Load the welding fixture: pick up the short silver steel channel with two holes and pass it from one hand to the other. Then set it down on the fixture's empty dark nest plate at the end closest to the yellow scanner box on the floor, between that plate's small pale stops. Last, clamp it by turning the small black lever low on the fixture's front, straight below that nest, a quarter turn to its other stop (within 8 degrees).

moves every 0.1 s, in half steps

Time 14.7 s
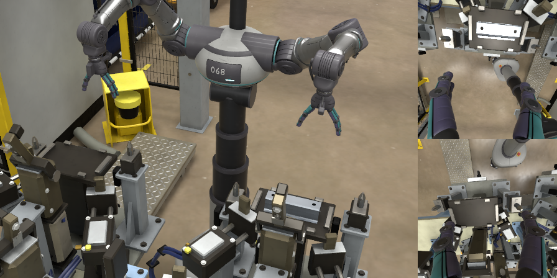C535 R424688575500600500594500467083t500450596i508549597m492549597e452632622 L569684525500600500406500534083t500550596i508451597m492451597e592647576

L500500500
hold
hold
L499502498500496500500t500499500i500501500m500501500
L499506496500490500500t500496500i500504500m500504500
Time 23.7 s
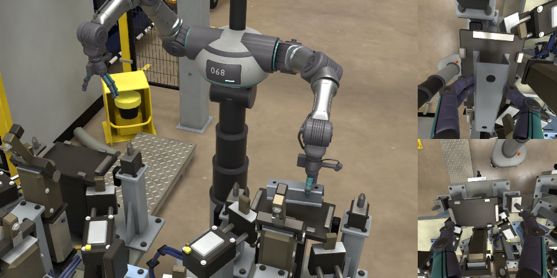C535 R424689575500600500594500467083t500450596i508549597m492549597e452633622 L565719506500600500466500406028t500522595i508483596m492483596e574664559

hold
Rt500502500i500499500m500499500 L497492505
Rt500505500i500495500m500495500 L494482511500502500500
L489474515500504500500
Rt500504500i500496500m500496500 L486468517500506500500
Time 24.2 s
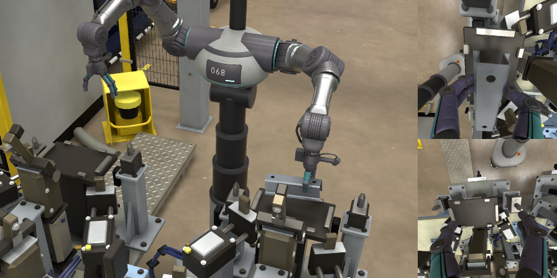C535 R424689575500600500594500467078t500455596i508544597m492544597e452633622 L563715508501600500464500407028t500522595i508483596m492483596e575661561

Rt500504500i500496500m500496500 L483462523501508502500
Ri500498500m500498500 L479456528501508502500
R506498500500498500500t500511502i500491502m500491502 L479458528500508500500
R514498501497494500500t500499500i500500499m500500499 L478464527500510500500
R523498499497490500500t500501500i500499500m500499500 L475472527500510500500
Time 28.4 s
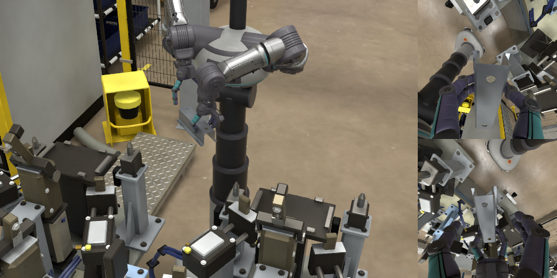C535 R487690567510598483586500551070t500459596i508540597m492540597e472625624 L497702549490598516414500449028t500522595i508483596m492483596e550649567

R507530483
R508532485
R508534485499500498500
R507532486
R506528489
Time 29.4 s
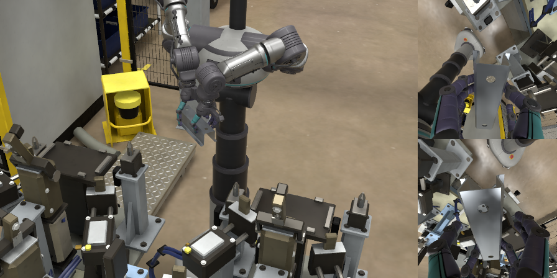C535 R490702561511598482586500551070t500459596i508540597m492540597e474630615 L497702549490598517414500449028t500522595i508483596m492483596e550649567

Lt500463476m500533480
Rt500502500i500497500m500497500
Rt500506500i500494500m500494500
Rt500505500
Rt500504500i500494500m500494500
Ri500494500m500494500
Rt500502500i500494500m500494500
Rt500502500i500494500m500494500
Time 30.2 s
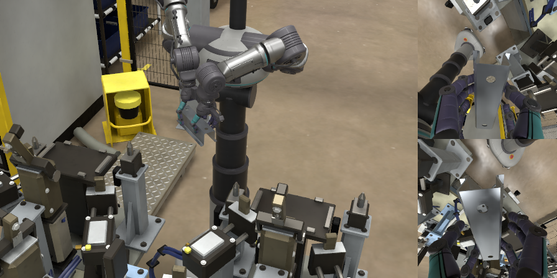C535 R490702561511598482586500551057t500464596i508532596m492532596e474630615 L497702549490598517414500449028t500522595i508483596m492483596e550649567

Rt500503500i500495500m500495500
Rt500504500i500495500m500495500
Rt500504500i500495500m500495500
Rt500504500i500495500m500495500
Rt500504500i500495500m500495500
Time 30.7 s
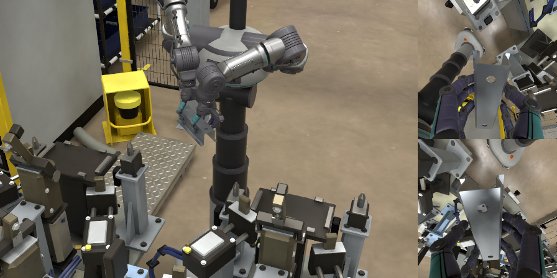C535 R490702561511598482586500551043t500469596i508524596m492524596e474630615 L497702549490598517414500449028t500522595i508483596m492483596e550649567

Rt500504500i500495500m500495500
Rt500504500i500495500m500495500
Rt500505500i500495500m500495500
Rt500505500i500495500m500495500
Rt500505500i500501500m500501500
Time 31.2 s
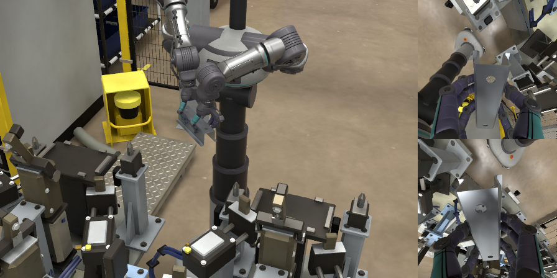C535 R490702561511598482586500551033t500475596i508519597m492519597e474630615 L497702549490598516414500449028t500522595i508483596m492483596e550649567

Rt500501500i500499500m500499500
Rt500517495i500487496m500487496
Rt500531485i500473489m500473489
Rt500538473i500467481m500466481
Rt500537475m500468482
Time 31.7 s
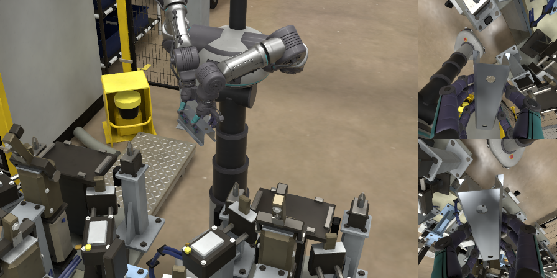C535 R490702561511598482586500551028t500478595i508518596m492518596e474630615 L497702549490598516414500449028t500522595i508483596m492483596e550649567

Rt500537474i500467481m500467481
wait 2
L500500500t500478492i500519493m500519493
Lt500501500i500501500m500501500
Li500499500m500499500
hold
Lt500499500
Lt500500499i500499500m500500499
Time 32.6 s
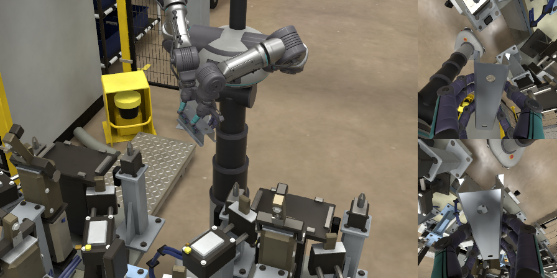C535 R490702561511598482586500551028t500479595i508518596m492518596e474630615 L497702549490598517414500449033t500525595i508480597m492480597e550649567

Lt500504500i500496500m500496500
Lt500509500i500488500m500488500
Lt500512501i500486500m500486500
Lt500512501i500486500m500486500
Lt500512501i500488500m500488500
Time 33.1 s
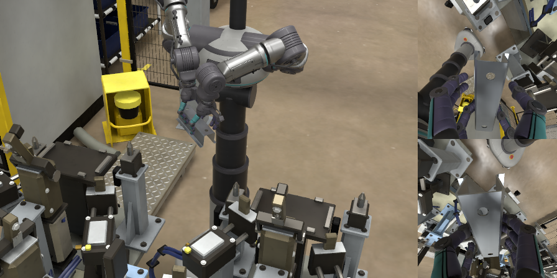C535 R490702561511598482586500551028t500479595i508518596m492518596e474630615 L497702549490598517414500449056t500536596i508468597m492468597e550649567

Lt500507500
Lt500503500i500495500m500495500
Lt500499500
hold
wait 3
L502486496
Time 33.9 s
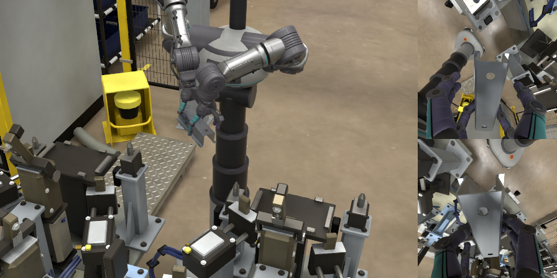C535 R490702561511598482586500551028t500479595i508518596m492518596e474630615 L497702549490598517414500449070t500541596i508460597m492460597e550649567

L502472490
L505458485
L513450484
L527458485500498500500
L541470486500496500500
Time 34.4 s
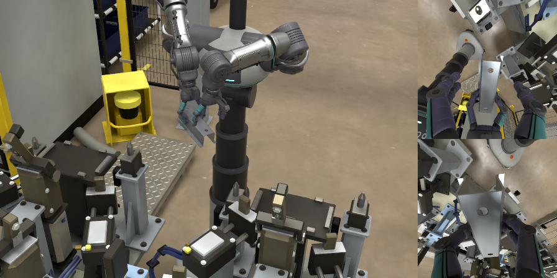C535 R490702561511598482586500551028t500479595i508518596m492518596e474630615 L502691545490598517414500448070t500541596i508460597m492460597e552647568

L558476484500494500500
L571480481500492500500
L578488483500492500500
L580494486499492498500
L577496492497492497500
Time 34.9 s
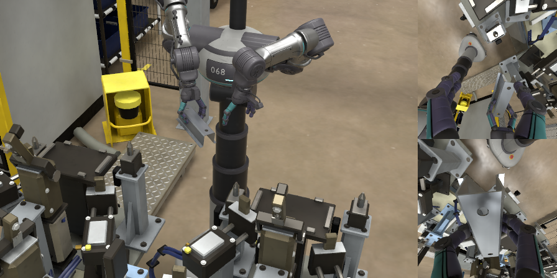C535 R490702561511598482586500551028t500479595i508518596m492518596e474630615 L522688540489598515418500442070t500541596i508460597m492460597e568644569

L573498495495492494500
L571500502492490494500
Rt500537475i500467480m500466480 L570500511492490494500
L571502518493492492500
L575502523493492492500
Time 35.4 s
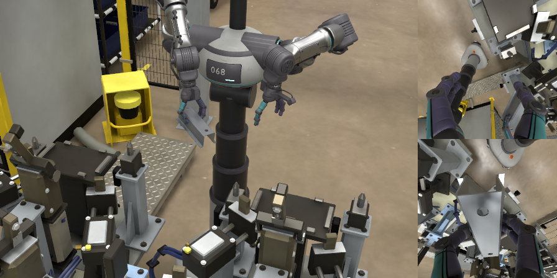C535 R490702561511598482586500551028t500479595i508518596m492518596e474630615 L542688543494600508424501435070t500541596i508460597m492460597e585643574

L573502530492490494500
L568504533492490494500
L560506536493492492500e562530529
L551506535495494494500e559544520
L542504527496496495500e546544513
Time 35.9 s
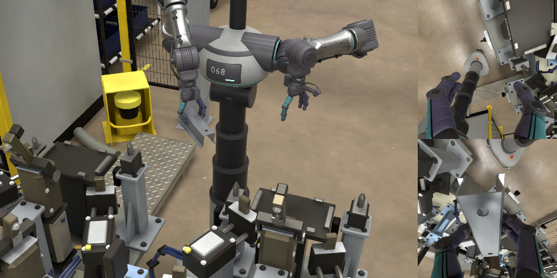C535 R490702561511598482586500551028t500479595i508518596m492518596e474630615 L557689551499600502429500430070t500541596i508460597m492460597e603650583

L530504519497496497500
L515502511e515520503
hold
hold
hold
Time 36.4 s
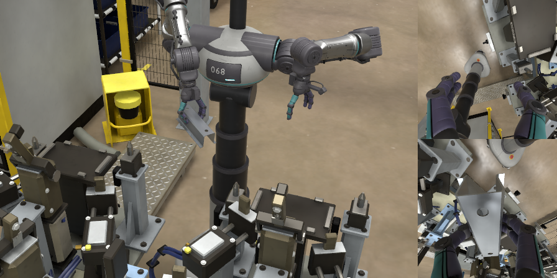C535 R490702561511598482586500551028t500479595i508518596m492518596e474630614 L561690553500600500430500429070t500541596i508460597m492460597e607655584

R496496501498504501500
R490496503498508501500
R487496506497514500500
R482494507497520500500
R477492510497524500500
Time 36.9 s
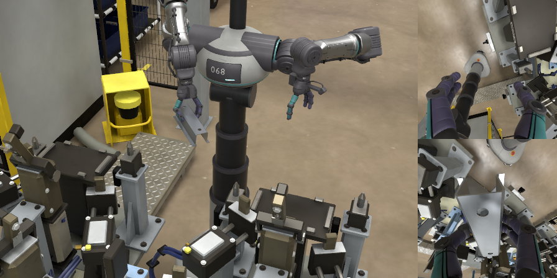C535 R486701562508597479592501540028t500479595i508518596m492518596e475629617 L561690553500600500430500429070t500541596i508460597m492460597e607655584

R472492511497526500500
R472492511496526498500
R471494509496526498500
R471494506497528500500
R471494506497528500500
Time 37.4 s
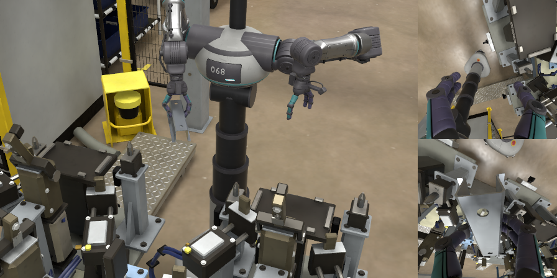C535 R478700565503597475599501515028t500479595i508518596m492518596e475627621 L561690553500600500430500429070t500541596i508460597m492460597e607655584

R471494506496526501500
R472494508496526501500
R471494506497528500500
R470496505497528500500
R470496505496528501500e514502504
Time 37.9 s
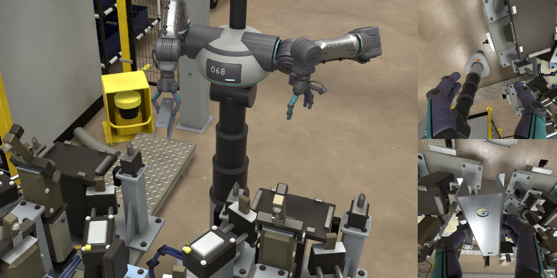C535 R470699566495596472599502489028t500479595i508518596m492518596e477626623 L561690553500600500430500429070t500541596i508460597m492460597e607655584

R470496505496528501500
R471496504497526500500
R471496504497526500500
R469498503496528501500
R469498503494528500500t500537476
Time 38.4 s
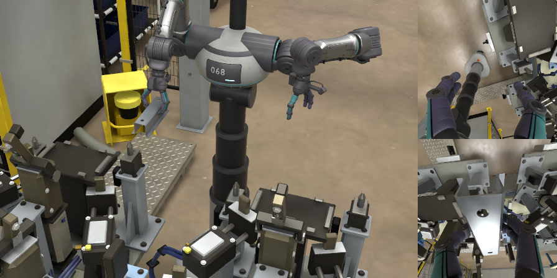C535 R462699567488595471593501463028t500479595i508518596m492518596e479626623 L561690553500600500430500429070t500541596i508460597m492460597e607655584

R470498505497526500500
R470498505497526500500
R470498502497528500500
R470498502500528500500
R470498502500528500500
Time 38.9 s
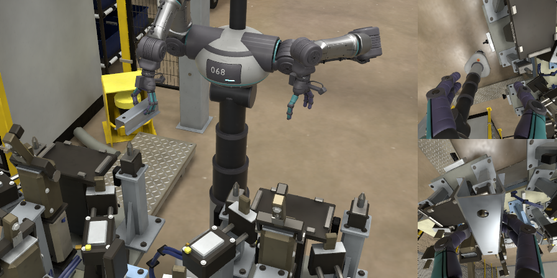C535 R453698568481595474580500440028t500479595i508518596m492518596e480627621 L561690553500600500430500429070t500541596i508460597m492460597e607655584

R469498501500528500500
R467498499498526501500
R467500499498526501500
R469500498500528500500
R469500498500528500500
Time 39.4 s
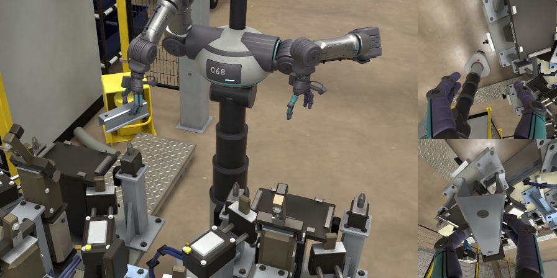C535 R444699567474594479562500421028t500479595i508518596m492518596e481629617 L561690553500600500430500429070t500541596i508460597m492460597e607655584

R469500498500528500500
R468500496500528500500
R466500495500526500500
R466502495500526500500
R468502496498528501500e483512483
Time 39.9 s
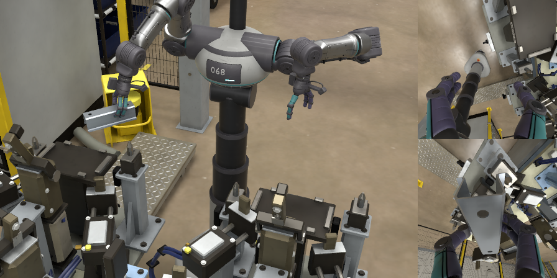C535 R435700566470595487540500408028t500479595i508518596m492518596e479633611 L561690553500600500430500429070t500541596i508460597m492460597e607655584

R468502496498528501500
R466504497500528500500
R466504495500528500500
R467504492500526500500
R467506492500526500500
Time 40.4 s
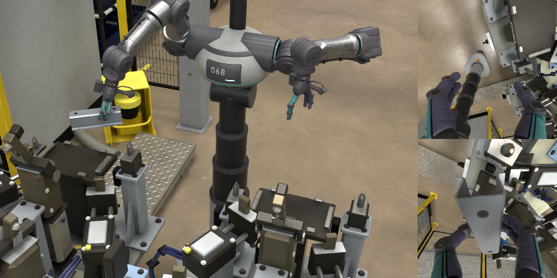C535 R426701564468595495514499401028t500479595i508518596m492518596e474637605 L561690553500600500430500429070t500541596i508460597m492460597e607655584

R465506493500528500500
R465506493500528500500
R465510493500528500500
R464518492500526503500
R462532493500526503500
